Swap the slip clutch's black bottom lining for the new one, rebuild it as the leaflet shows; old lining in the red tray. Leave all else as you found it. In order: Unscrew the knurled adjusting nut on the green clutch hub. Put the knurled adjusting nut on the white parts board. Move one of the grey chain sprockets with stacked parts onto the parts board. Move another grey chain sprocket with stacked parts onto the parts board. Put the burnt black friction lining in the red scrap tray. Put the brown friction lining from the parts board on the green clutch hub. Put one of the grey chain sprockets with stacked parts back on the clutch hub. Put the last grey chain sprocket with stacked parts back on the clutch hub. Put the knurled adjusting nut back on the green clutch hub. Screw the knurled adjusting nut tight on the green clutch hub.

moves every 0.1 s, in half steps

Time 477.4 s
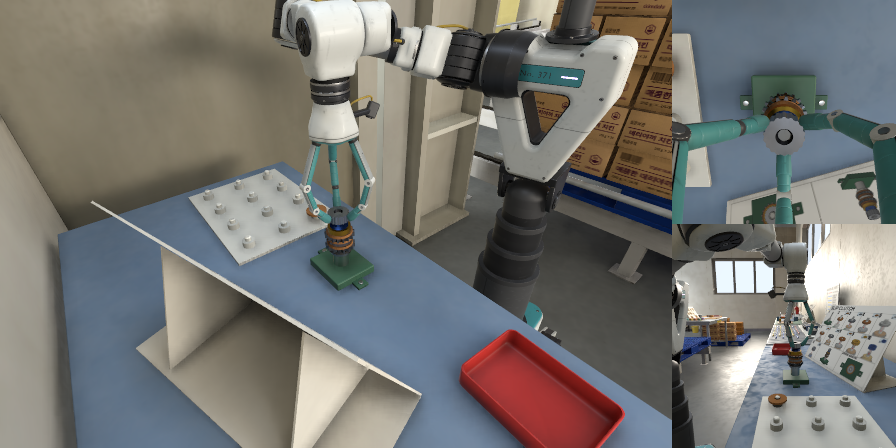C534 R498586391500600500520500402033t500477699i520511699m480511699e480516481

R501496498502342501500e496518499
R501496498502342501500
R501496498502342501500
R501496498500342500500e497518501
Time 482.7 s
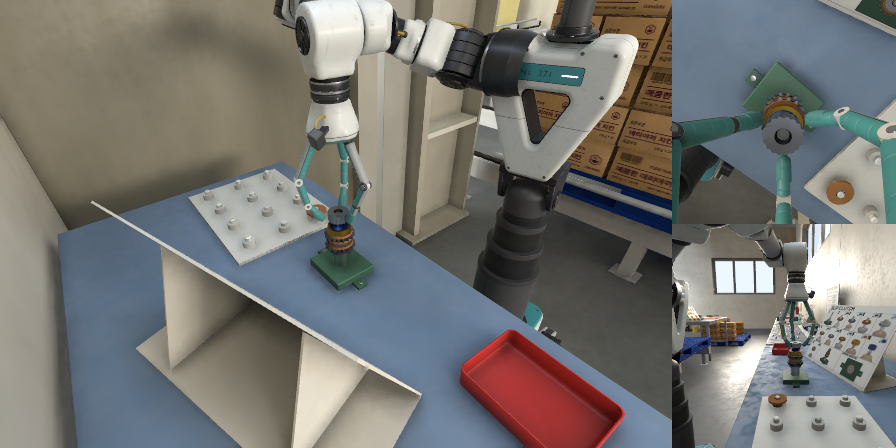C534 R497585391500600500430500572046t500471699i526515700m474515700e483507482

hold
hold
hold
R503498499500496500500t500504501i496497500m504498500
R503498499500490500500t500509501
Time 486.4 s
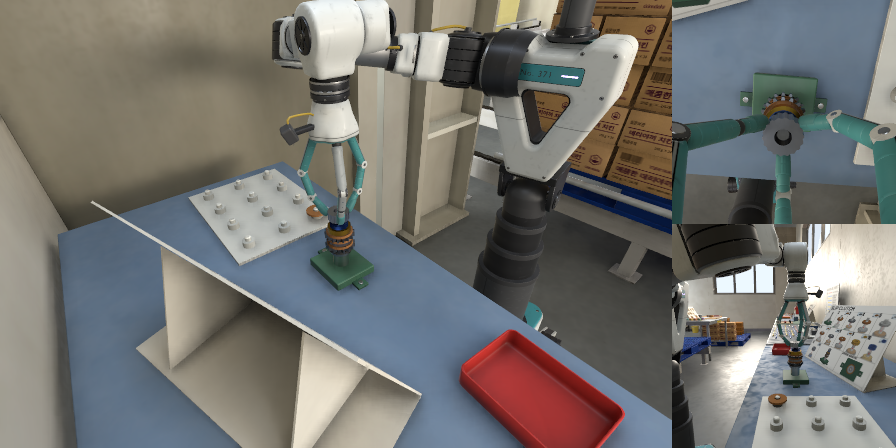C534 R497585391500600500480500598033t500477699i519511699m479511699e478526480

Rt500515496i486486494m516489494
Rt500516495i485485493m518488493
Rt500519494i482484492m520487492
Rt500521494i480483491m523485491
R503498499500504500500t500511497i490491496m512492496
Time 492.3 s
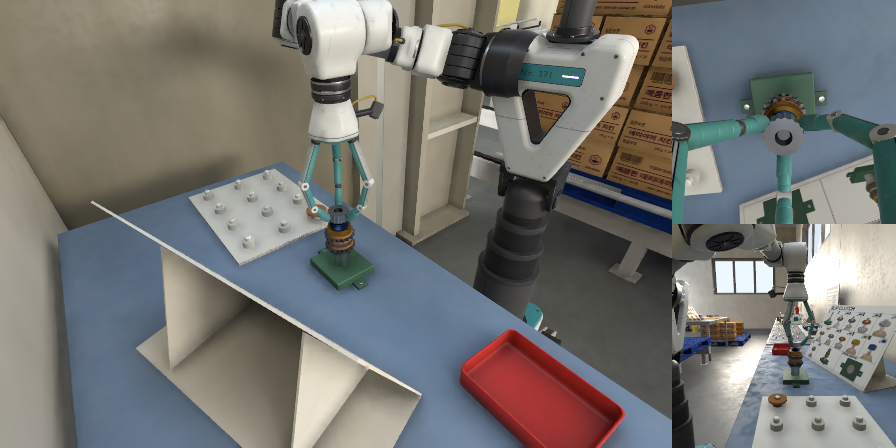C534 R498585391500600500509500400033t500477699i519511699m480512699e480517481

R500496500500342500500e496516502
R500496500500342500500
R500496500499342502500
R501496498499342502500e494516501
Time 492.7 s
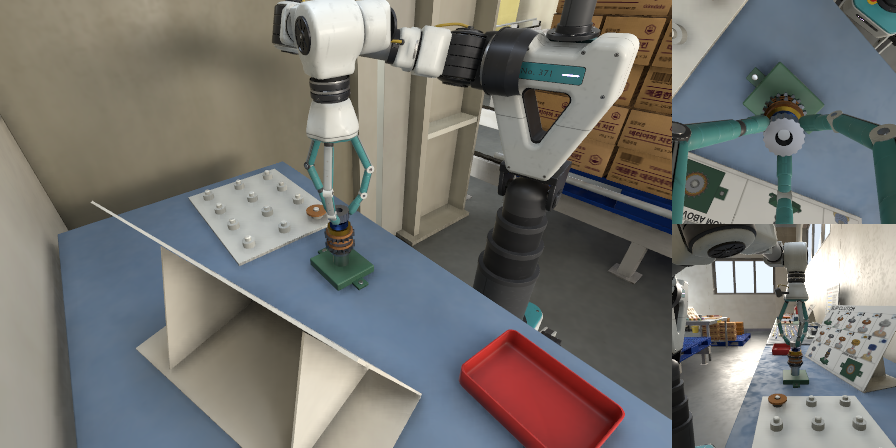C534 R498585392501600500581500442033t500478699i519512699m480512699e479520481

R501496498499342502500
R501496498500342500500
R501496498502342501500e496516499
R501496498499342502500
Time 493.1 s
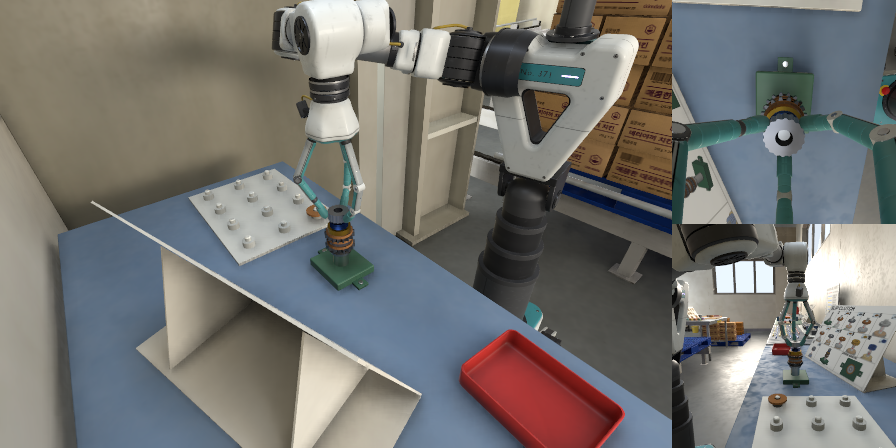C534 R497585392501600500597499524033t500478698i519512699m479512699e479522481

R503496499499342502500
R503496499499342502500e497518501
R503496499500342500500t500519494i476482489m525485490
R503496499500346500500
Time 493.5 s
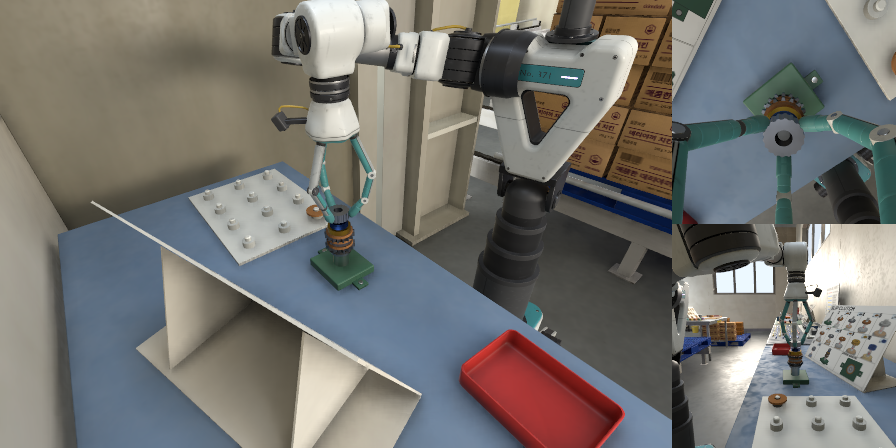C534 R497585391500600500545500589033t500478698i518512699m479512699e478525480

R503496499500368500500e498514503
R503496499500394500500
R504496501499434502500
R504496501499464502500
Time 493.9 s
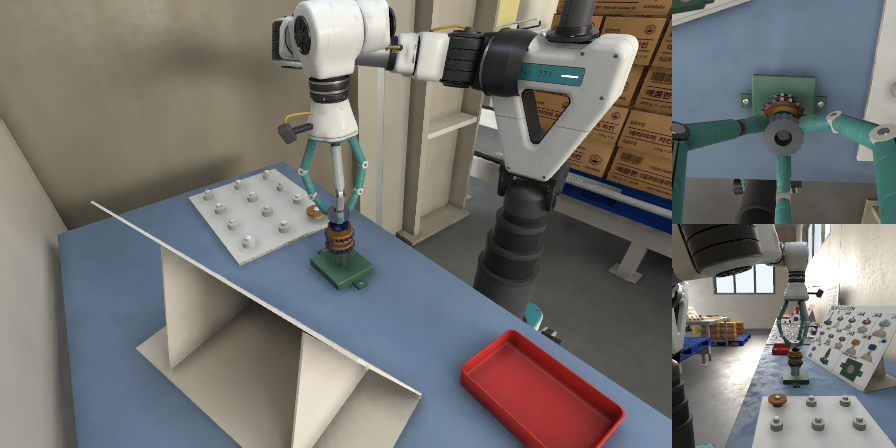C534 R497585391500600500483500599033t500477699i518511699m479512699e478526479

hold
R503496499500496500500
hold
hold
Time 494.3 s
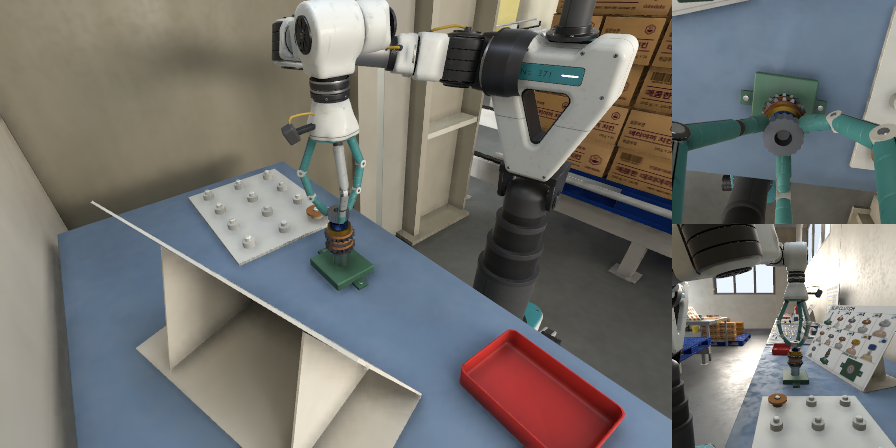C534 R497585391500600500477500597033t500477699i519511699m479512699e478527480

hold
R503496499500506500500t500510498i488491496m513493496
R503496499500516500500t500499500i500500501m500500501
R503496499500538500500i501500500m499500500
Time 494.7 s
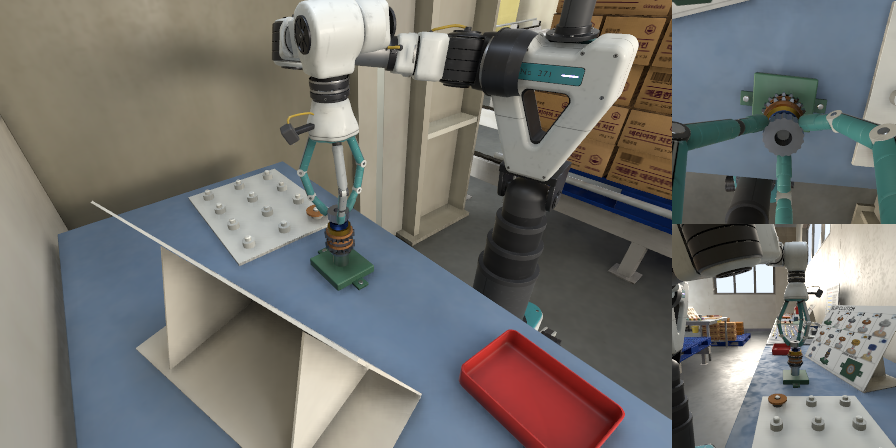C534 R497585391500600500482500598035t500476699i520512700m478513700e478527479

R503498499500564500500t500499500i501501500m499500500
R504498501500598500500t500499500i501501499m498500499e502490508
R504498501500628500500t500498500i501502500
R504498501500648500500t500497499i502502499m497500499
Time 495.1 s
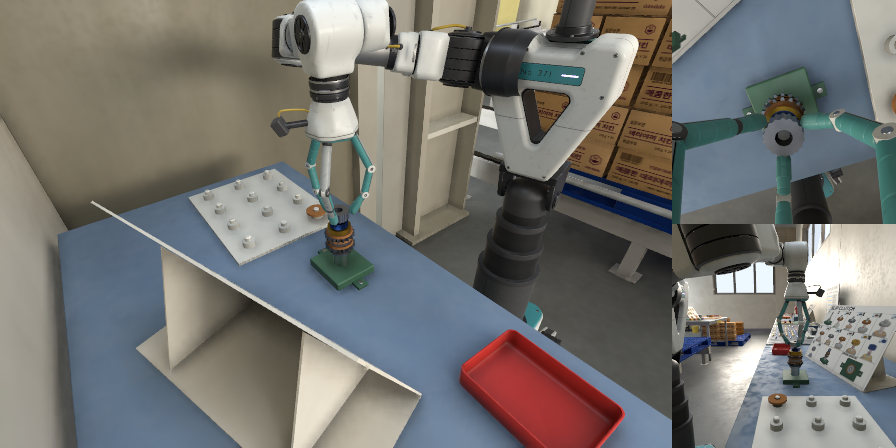C534 R497585391500600500534500594039t500474699i522513699m476513699e478525480

R504498501500656500500t500498500i503502500m498501500e503486507
R503498499500658500500t500498500i503502500
R502498501502660501500t500498501e503482507
R503498499502660501500i502501501
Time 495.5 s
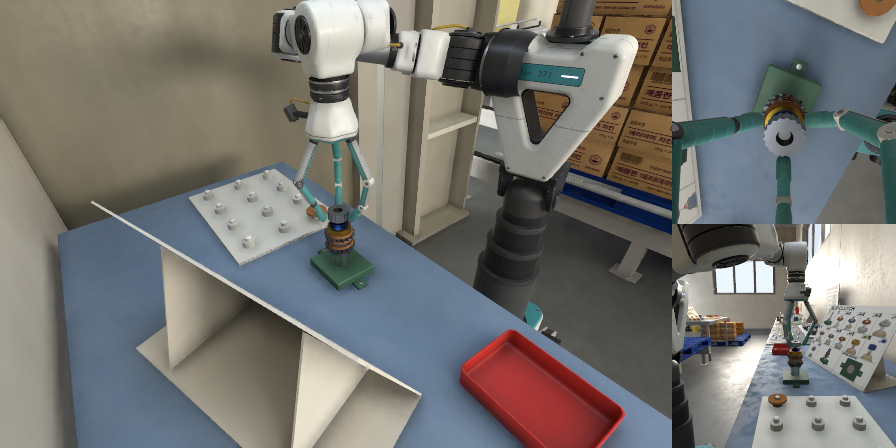C534 R497585391500600500594500535045t500471699i525515699m474514699e478523480

R503498499500660500500e504482505
R503498499500660500500i501500500
R503496499500660500500
R502496501500660500500e504484505
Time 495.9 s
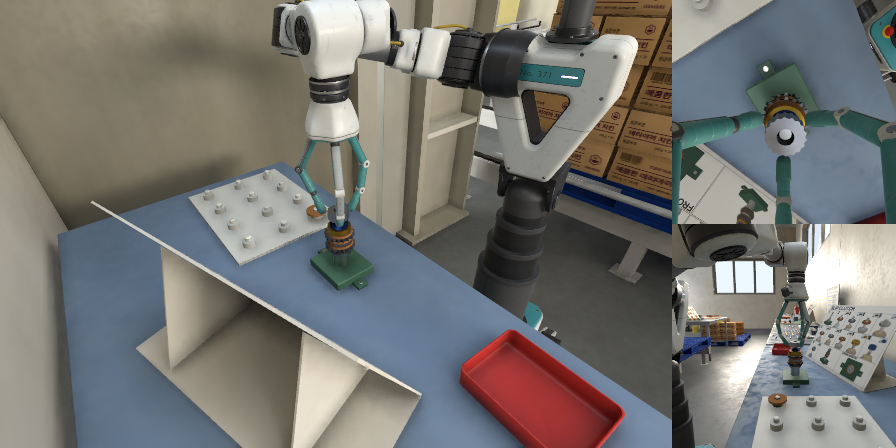C534 R497585391500600500587500451046t500470699i526515699m474514699e479520481

R503496499500660500500
R504498501500660500500e505478506
R504498501500660500500
R504498501500660500500
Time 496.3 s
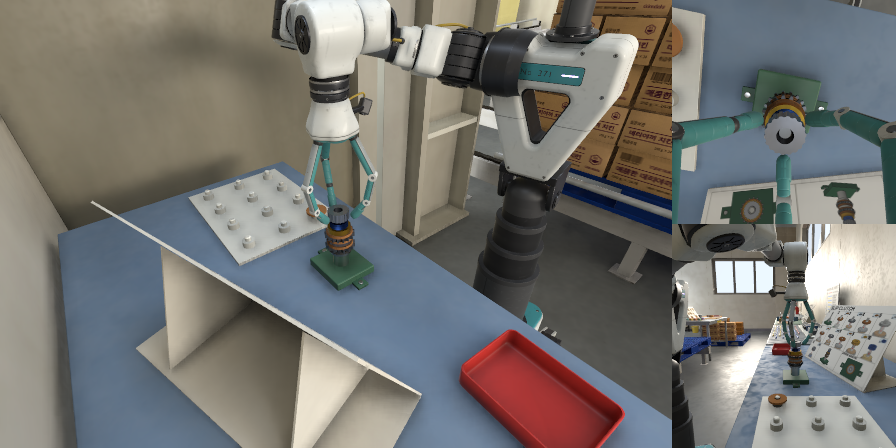C534 R497585391500600500518500402046t500470699i526515699m474514699e480517481

R503498499500660500500e504484508
R503498499500660500500
R503496499500660500500
R503496499500660500500e505482506
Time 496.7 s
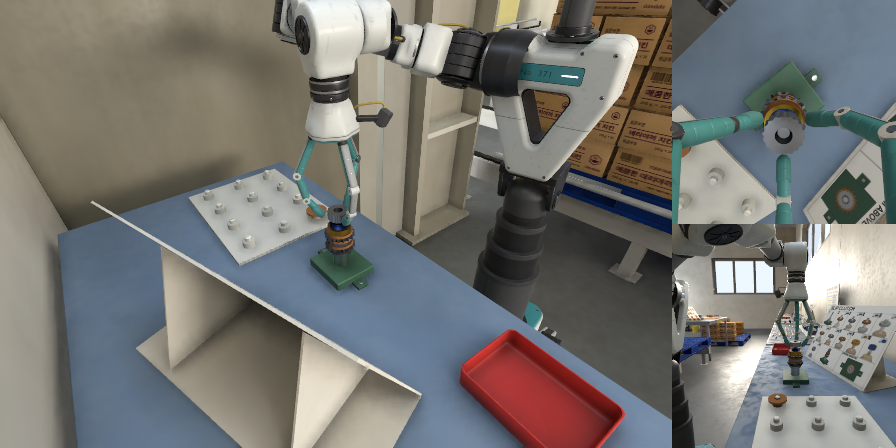C534 R497585391500600500436500423046t500470699i526515699m474514699e480514481

R503496499500660500500
R502498501500662500500e507478507
R503498499500662500500
R503498499499660502500
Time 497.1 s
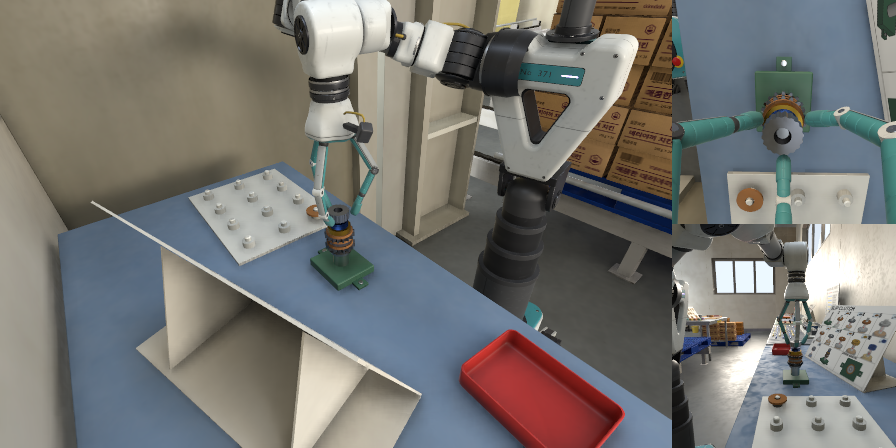C534 R497585391500600500400500500046t500470699i526515699m474514699e482510482

R504498501500656500500e507482505
R504498501500634500500
R503496499500606500500
R503498499500568500500
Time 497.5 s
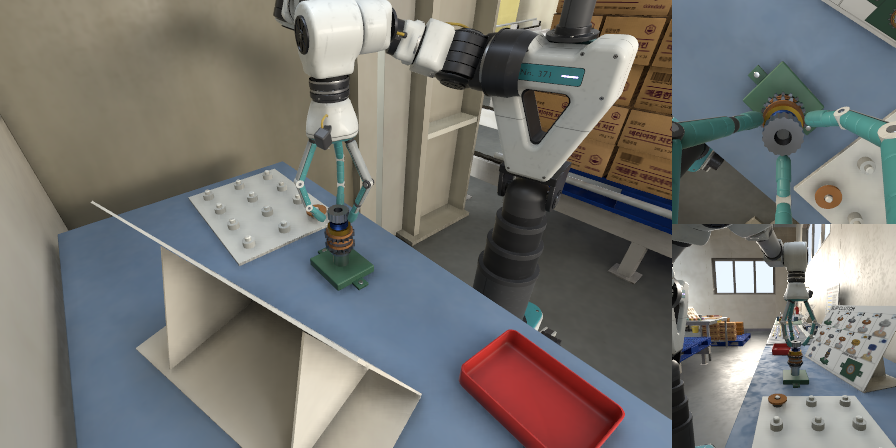C534 R497585391500600500424500566046t500470699i526515699m474514699e483507482

hold
hold
hold
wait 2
R503496502502496501500t500505500i496497500m504498500
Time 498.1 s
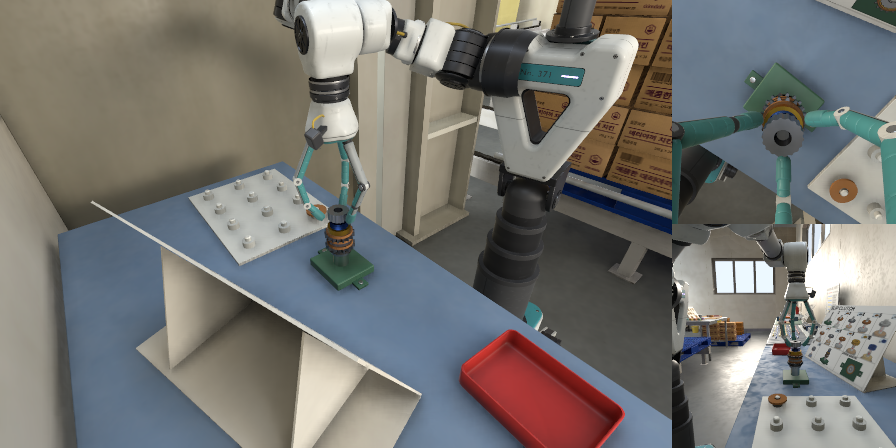C534 R497585391500600500432500573046t500470699i526515699m474514699e483507482

R503496502502490501500i491495500m508496500
R504496501502482501500t500505500i496498500m504498500
R503498499500472500500t500499500i496498500m504498500
R503498499500452500500t500505499i495497499m505497499e498506503
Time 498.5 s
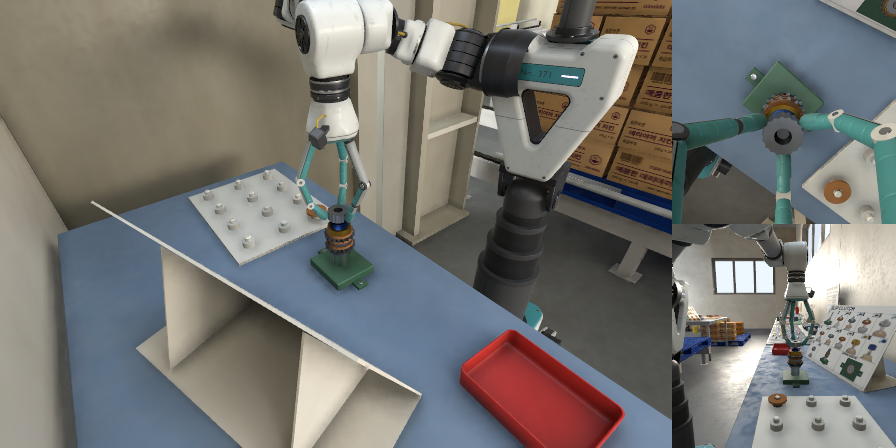C534 R498585391500600500426500567037t500474700i521513700m478512699e483507481

R502498501500428500500t500512496i485490495m515492495
R503496499500396500500t500521494i476485491m525487491
R503498499500370500500t500521493i475484489m527487489e494518505
R503496499500354500500m526487490
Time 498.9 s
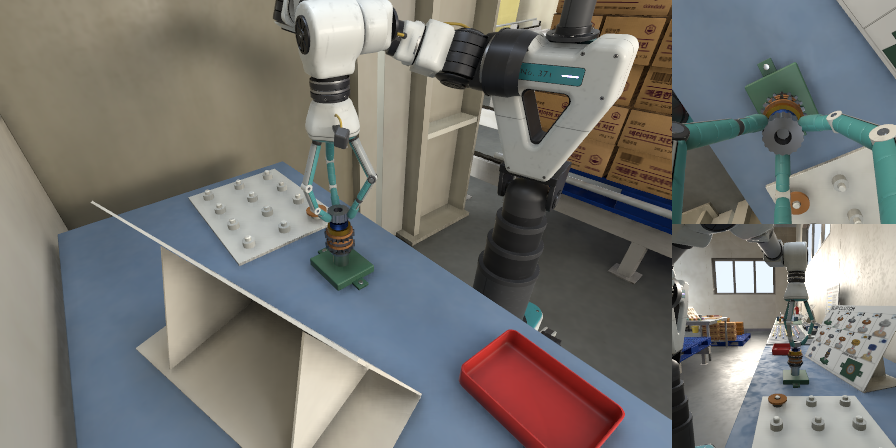C534 R497585391500600500403500525033t500476699i519512699m480510699e482509481

R503496502500346500500
R502496501500344500500
R502496501500342500500e492526504
R502496501500342500500
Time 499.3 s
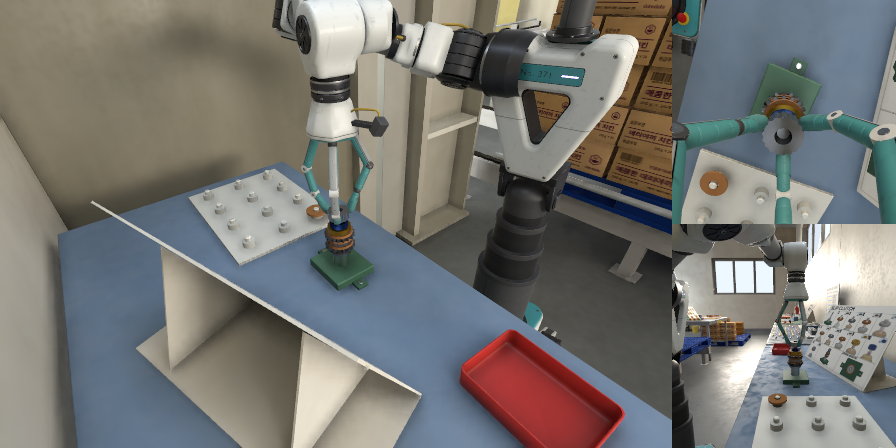C534 R498585391500600500417500444033t500476699i519512699m480511699e481513481

R502496501500342500500e495518504
R502496501500342500500
R502496501500342500500
R502496501502340501500e495520497
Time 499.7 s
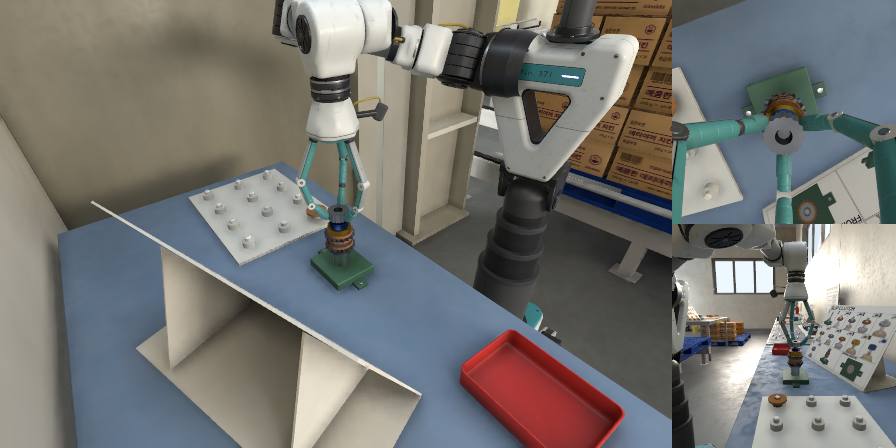C534 R498585391500600500488500401033t500477698i519512699m480511699e480516481

R502496501502340501500
R502496501502340501500e496518499
R502496501500342500500
R502496501500342500500e496516499
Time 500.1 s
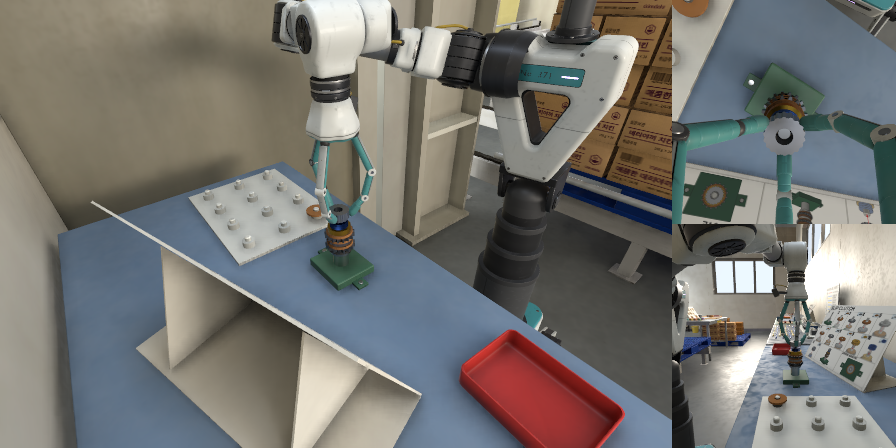C534 R498585391500600500568500427033t500477698i519513699m480512699e479519481

R502496501500342500500
R503496499502342501500t500518495i473484489
R503496499502346501500e496514499
R503496499501366503500
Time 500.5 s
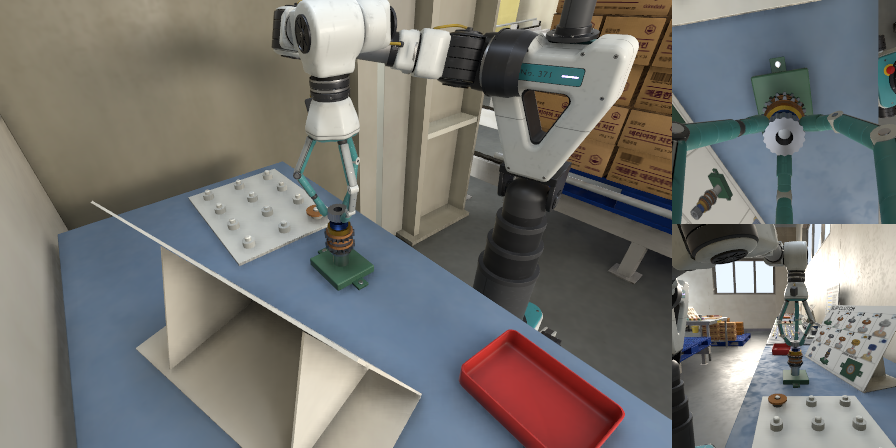C534 R498585391500600500600500504033t500477698i519513699m480512699e479521480

R503496499500394500500
R502494501500432500500
hold
R503492499
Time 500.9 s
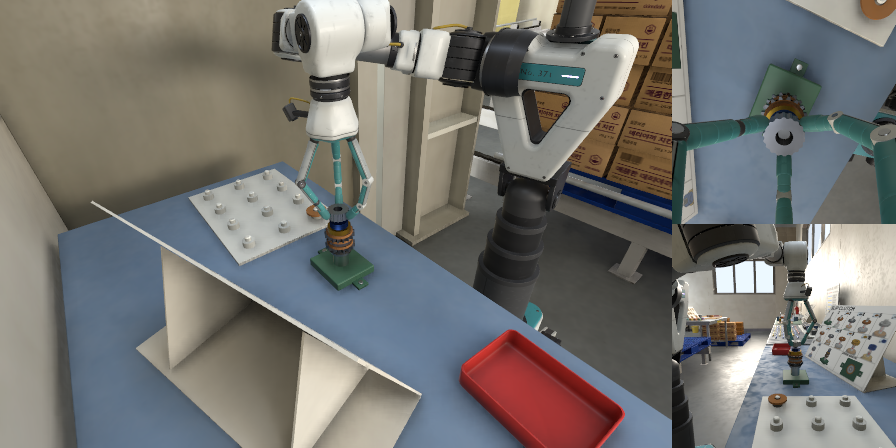C534 R498584391500600500587500549033t500477698i519513699m480512699e478523480

R503490499
R503490499
hold
hold
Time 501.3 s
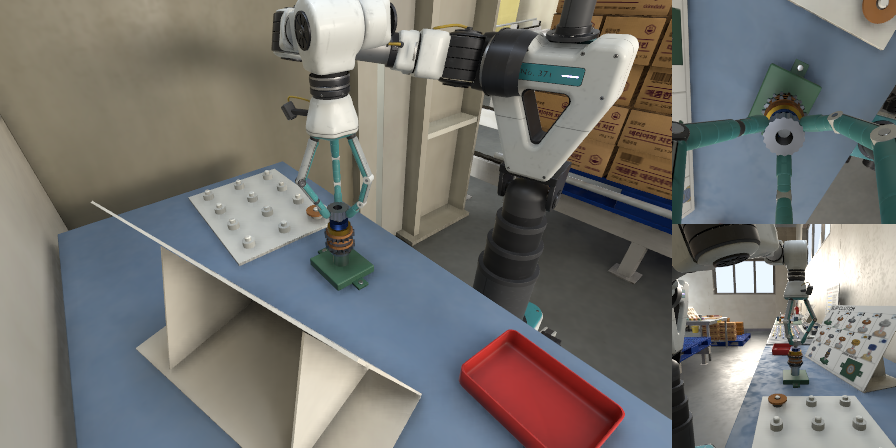C534 R497583391500600500586500550033t500477698i519512699m480512699e478522480

hold
hold
R502482501
R498468506
R479458527
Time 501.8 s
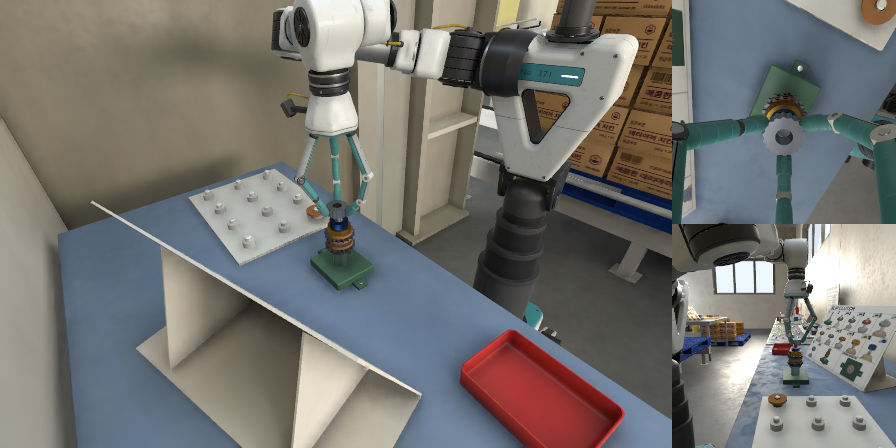C534 R497582392500600500586500550033t500477698i519512699m480512699e479522480

R459458552
R434470578e507508588
R417482596e510518604
R409498603e514524610
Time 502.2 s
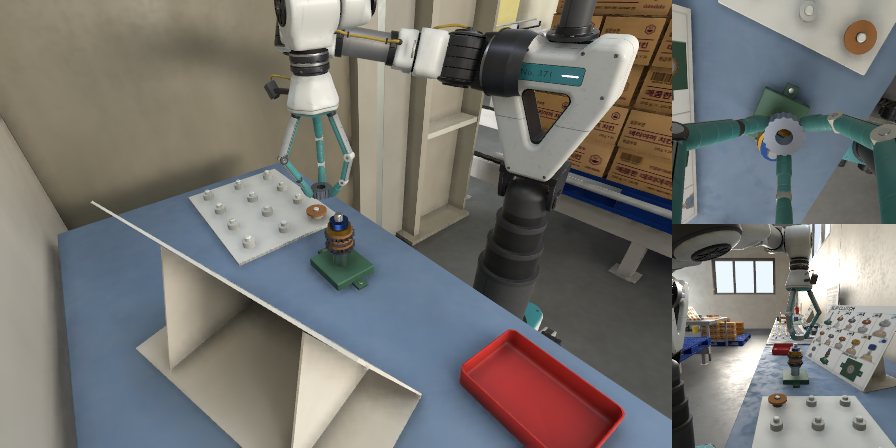C534 R488577402500600500586500550033t500477698i519512699m480512699e479522491

R407510606e518530607
R407520606
R409530607
R411540604t500517495i472485489
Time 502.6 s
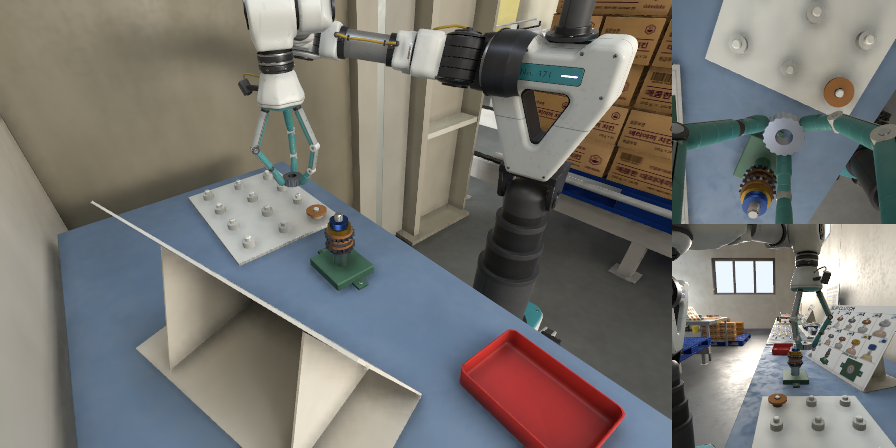C534 R473580418501600500586500550033t500477698i519512699m480512699e482527507

R412548602
R418560597
R422572592
R434586578
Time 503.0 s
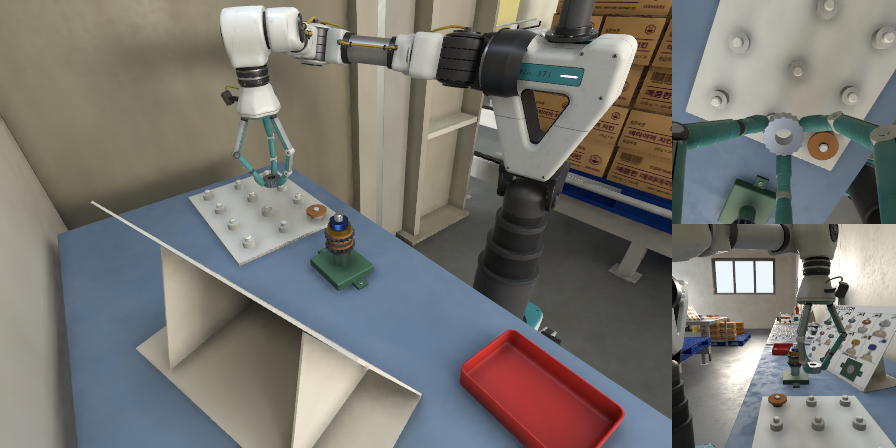C534 R459589434501600500586499550033t500477698i519513699m480511699e487533520

R446596565
R465588544
R480572525
R493542510
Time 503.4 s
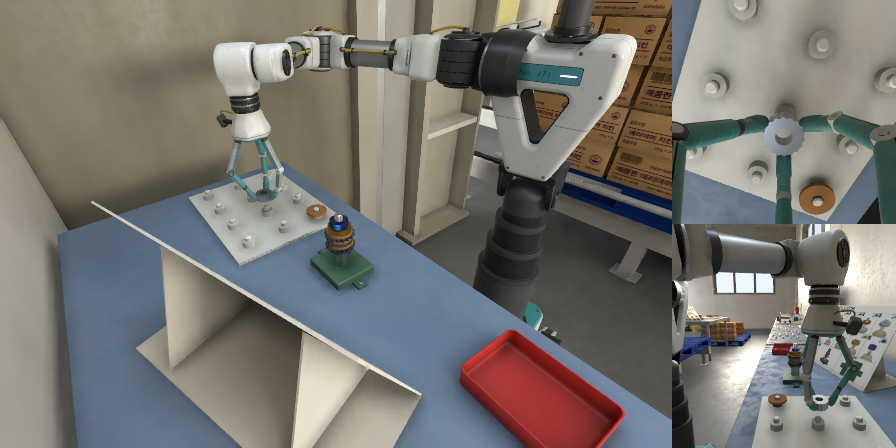C534 R452604443501600500586499550033t500477698i519513699m480511699e490538526

R501520503
hold
hold
hold
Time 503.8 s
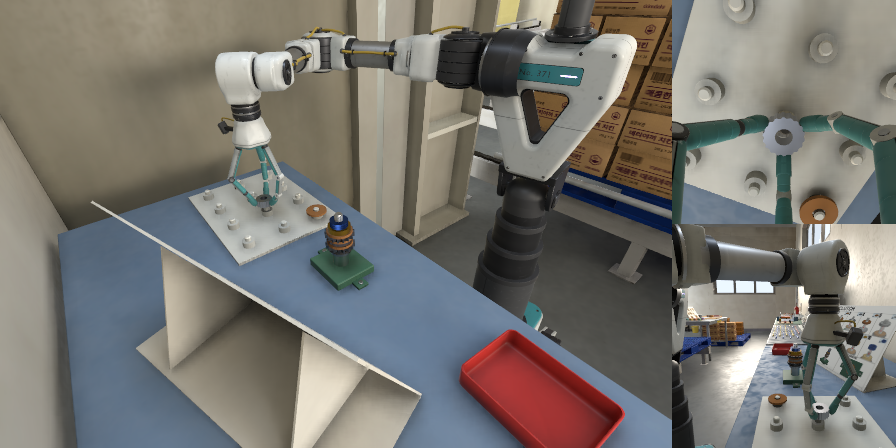C534 R451607443500600500586500550033t500477698i519513699m480511699e490538526

R504498501
R507502500
R507510500
R507516500
R504518501
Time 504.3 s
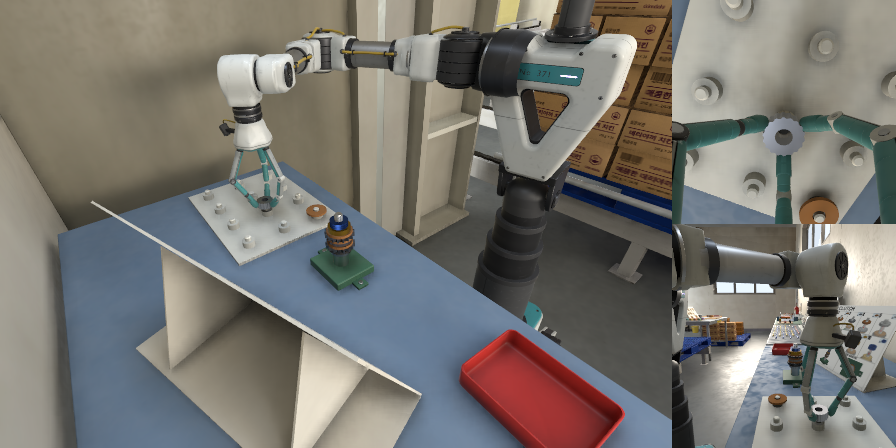C534 R452608443500600500586500550033t500477698i519513699m480511699e490539527

R503516499m527487490
hold
R503502499499500502500
hold
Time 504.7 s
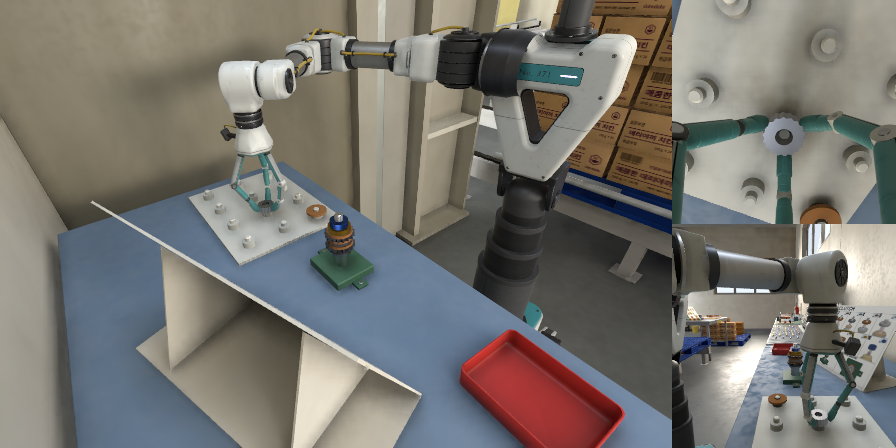C534 R452611443500600500586500550033t500477698i519513699m480512699e490539527

hold
hold
R503498499t500508498i486492495m513493496
R503500499t500499500i500500501m500500501
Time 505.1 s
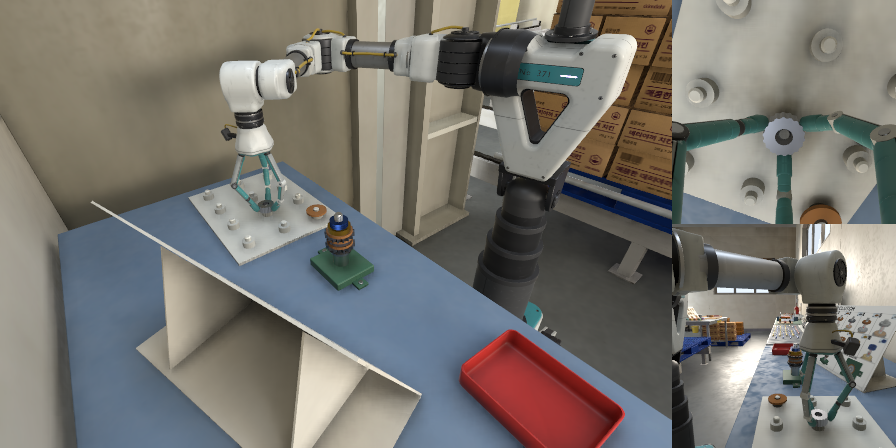C534 R452611443500600500586500550034t500477698i519513699m480512699e490539527

R503498499i501500500m499500500
R503494499t500499500i501501500m499501500
R503478499t500499500i501501500m499501500
R504456498t500498500i502501500m498501500e498486499
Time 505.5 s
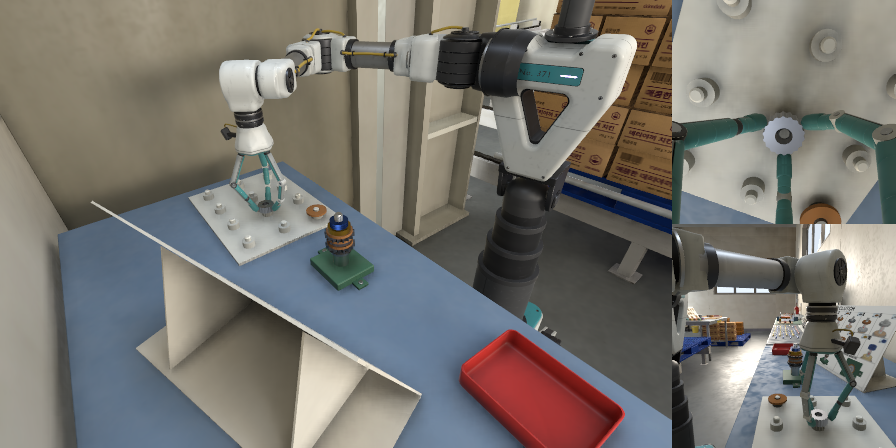C534 R452610443500600500586500550038t500474699i521514700m478513699e490539527

R512422489t500490500i509504500m492504500
R524398475t500486501i513506500m488507500
R544386455t500489501
R560388437
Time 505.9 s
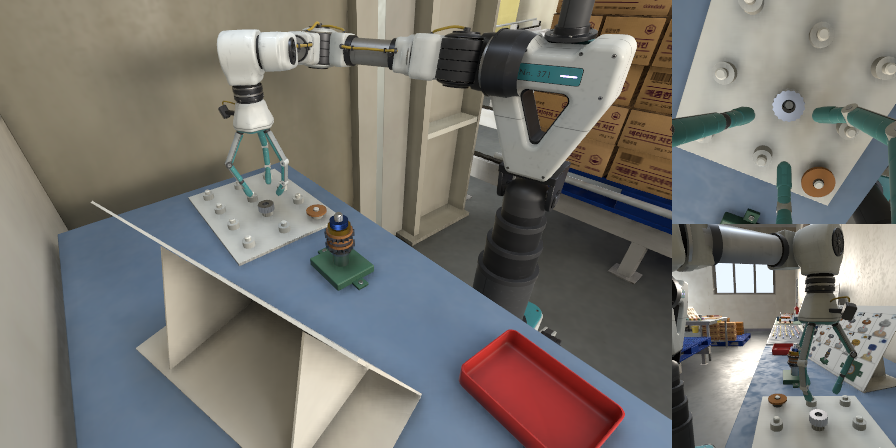C534 R455595439499600500586501550065t500461699i533520700m467520699e489536525

R575398420m498501500
R583412412e471462433
R590426404e470460423
R595438398e473458416
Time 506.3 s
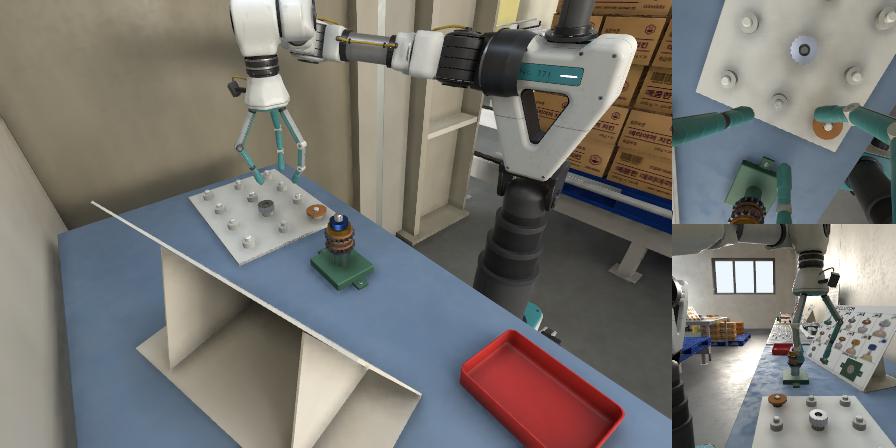C534 R468581425499600500586501550066t500461700i534520700m466520699e485530514

R599450396e475460410
R600458391e478462405
R602468391e480468399
R602478391e485470395
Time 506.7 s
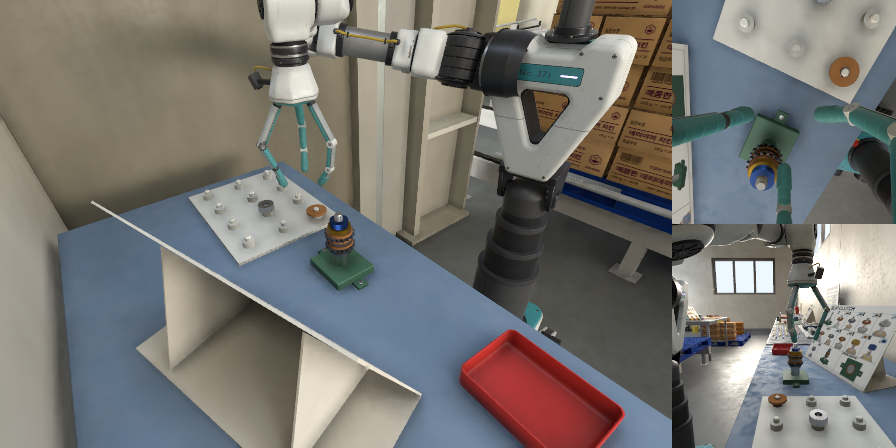C534 R483575408499600500586501550066t500461700i534520700m466520699e481523499

R597494395e488478397
R590512404e492484402
R566536429e492502434
R542558456e495520462
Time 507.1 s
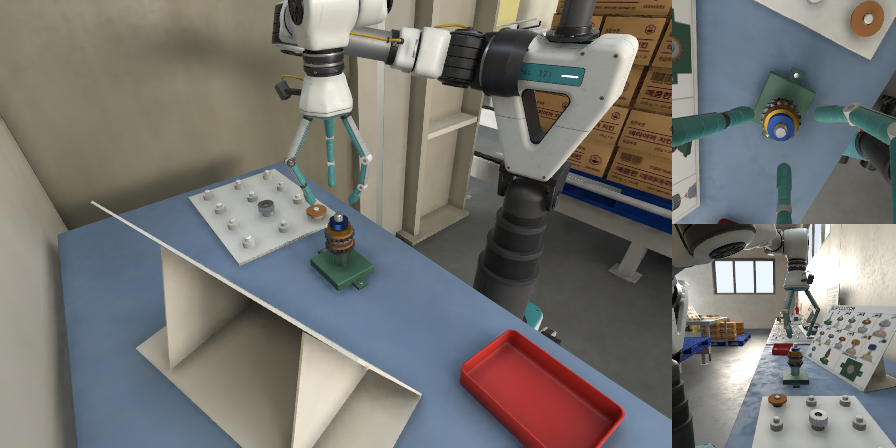C534 R496577393499600501586500550066t500461700i534520700m466520699e479519482

R521584480e492538490
R509596494e491548506
R506588499e492546512
R504568501e495534507
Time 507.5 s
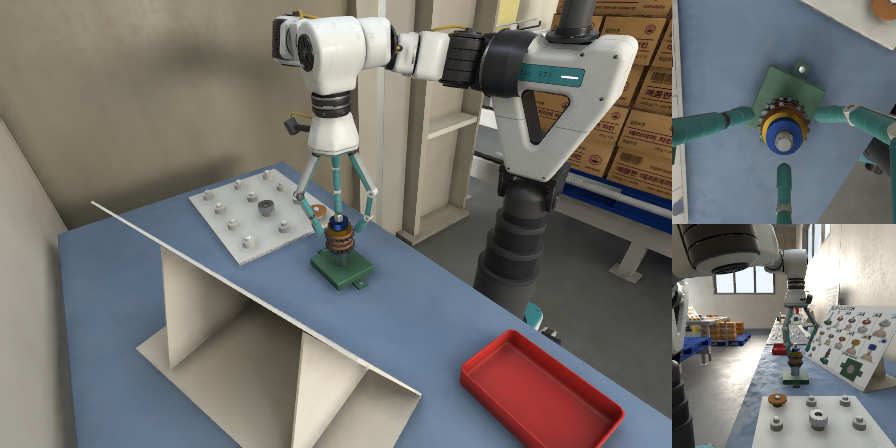C534 R497592392500600500586500550066t500461700i534520700m466520699e478525480

R503540499
hold
hold
hold
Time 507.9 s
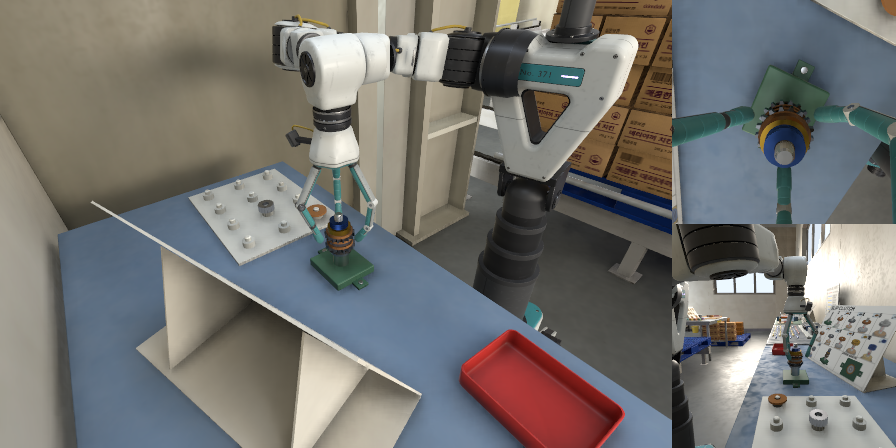C534 R497596391500600500586500550066t500461700i534520700m466520699e478528481

hold
Rt500503500i497498500m502499500
R504498501t500508500i493496500m507496500
Rt500501500i498499500m502499500
Rt500507498i491495498m509495498
R503498499t500515496i482489495m518489495
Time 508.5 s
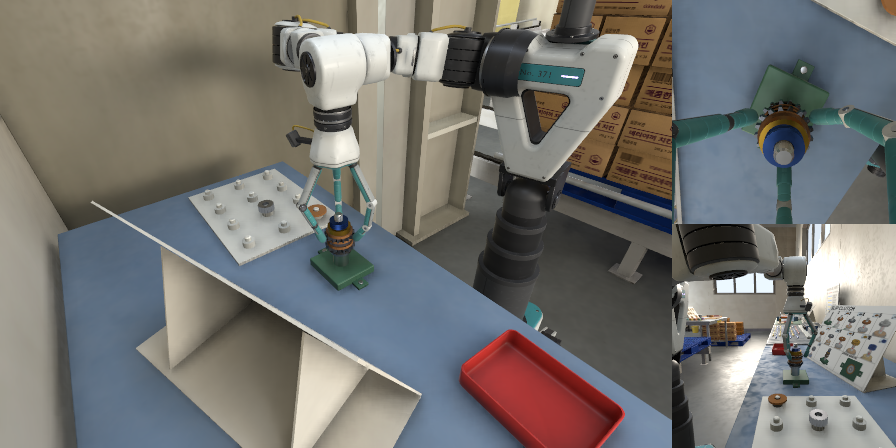C534 R498596391500600500586500550056t500465699i529517699m470517699e478528481

Rt500523495i473484492m527484492
Rt500521495i474485492m526485492
R503494499m526485492
R503480499t500519495
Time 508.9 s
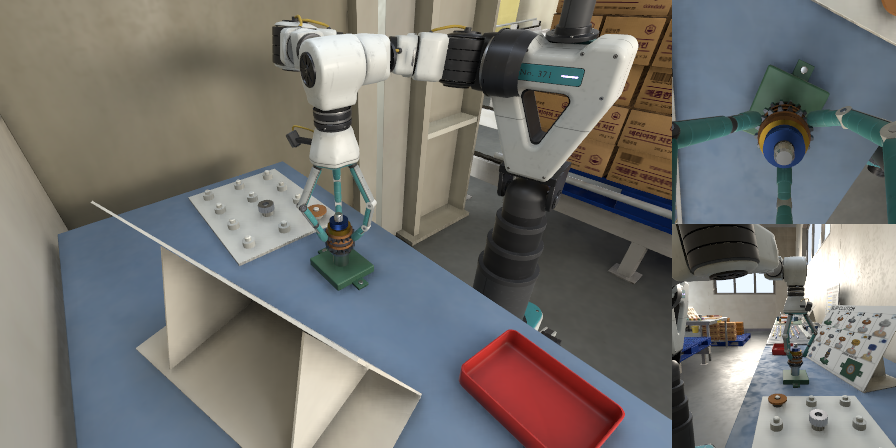C534 R498596391500600500586500550050t500469698i527516699m472516699e478528481

R503462499
R503438499
R504420501500500500500
R504408501
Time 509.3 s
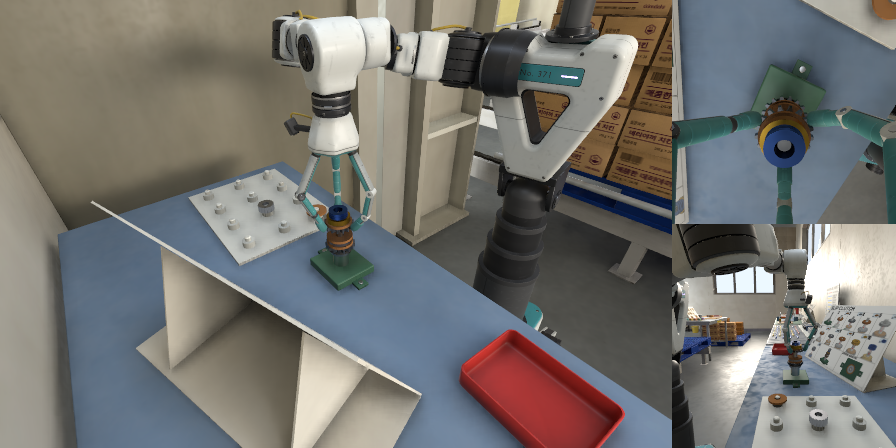C534 R497589391500600500586500550050t500469698i527516699m473516699e478525480

R498408503e507460500
R475420512e505472513
R445438523e506482531
R409466537e501504544
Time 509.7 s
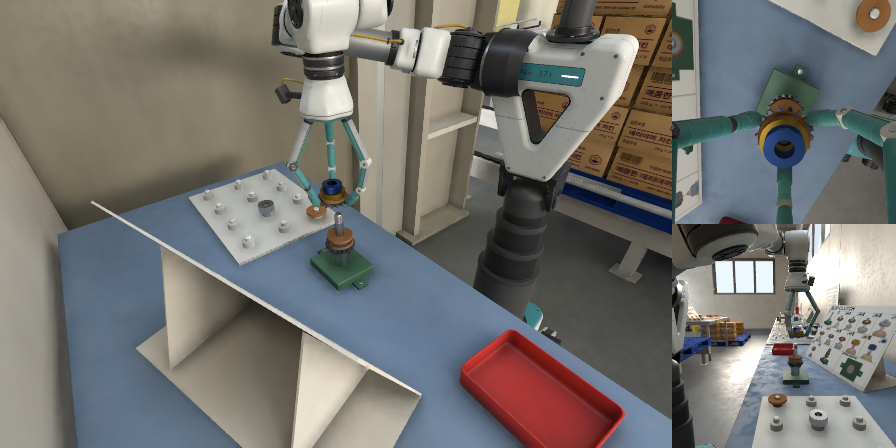C534 R494576393500600500586500550050t500469698i527516699m473517699e479520482

R385488547e500518556
R371512552e499526558
R370528554
R373546553
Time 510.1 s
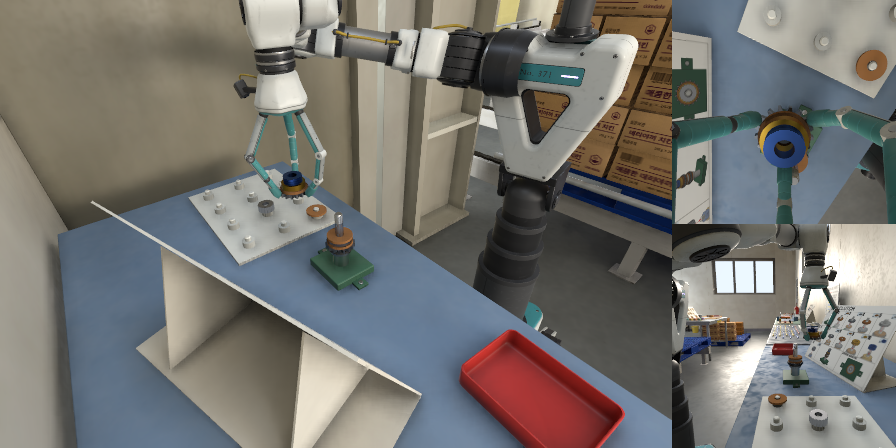C534 R475577400501600500586500550050t500469698i527516699m473517699e479523490

R377560551
R385576547i473486492
R396588542
R414602536e499540519
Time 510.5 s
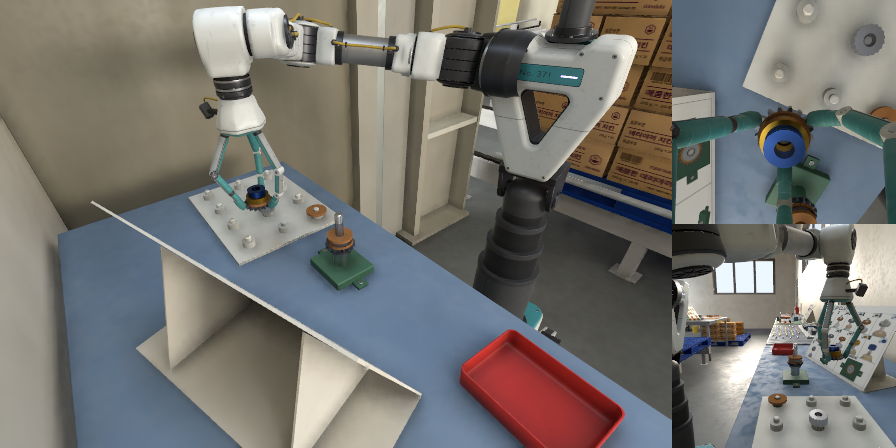C534 R456588408501600500586499550050t500469698i527516699m473516699e479529496

R435610528e500538517
R460598519
R480578511
R493546503
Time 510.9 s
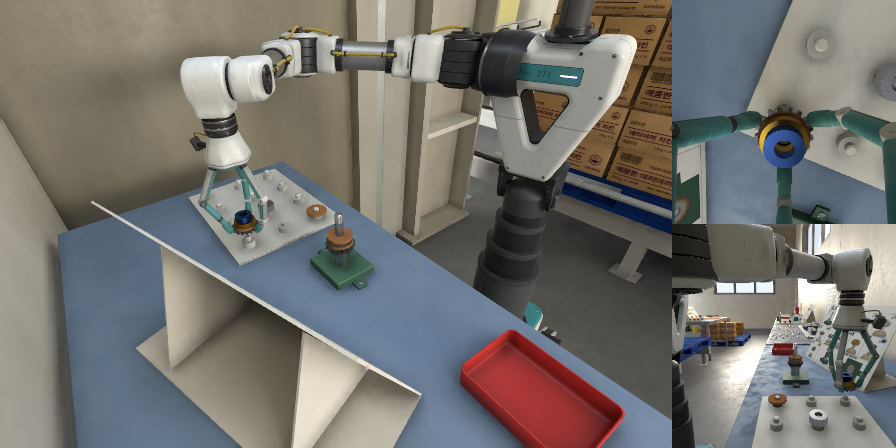C534 R447605412500600500586500550050t500469698i526516699m472516699e479535498

hold
R503504499
hold
hold
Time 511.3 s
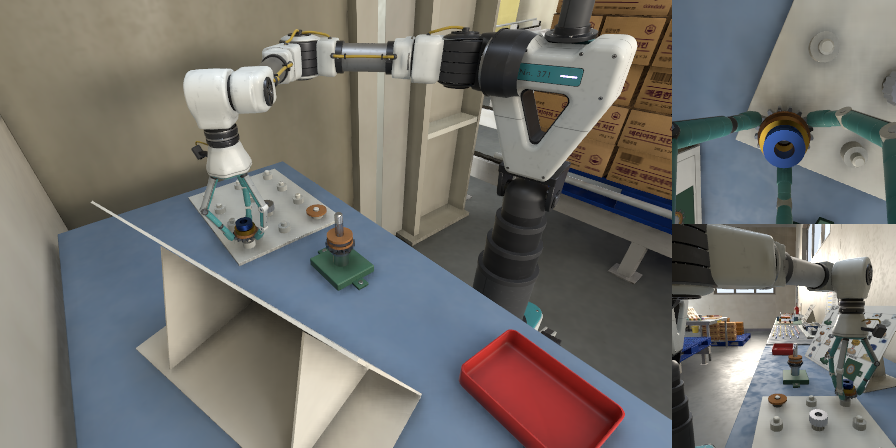C534 R446608412500600500586500550050t500469698i526516699m472516699e479536498

hold
R504504501
R503512502
R503518502
R502516501
